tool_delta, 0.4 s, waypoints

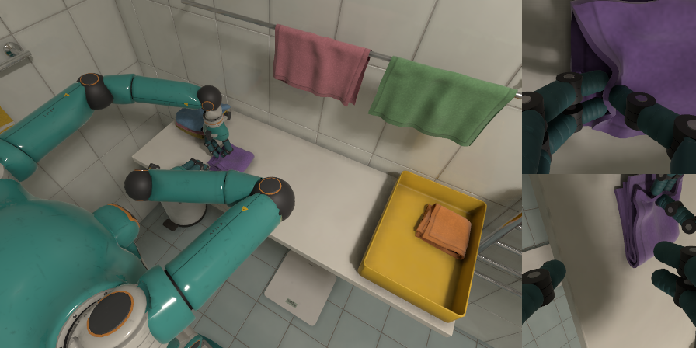R -210 712 524, 30 75 59, 48 -65 58, 66, tips 0 -42 146, 12 41 147, -12 41 147. L -156 765 680, 1 100 0, 85 -1 -52, 0, tips 0 8 144, 12 -8 145, -12 -9 145. Base. Camera 1667, -2 79 61, 100 2 0

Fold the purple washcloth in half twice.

R500500500500500500501t500501500i500500500m500500500 L505492502t500493497i500505498m500506498 B500500500
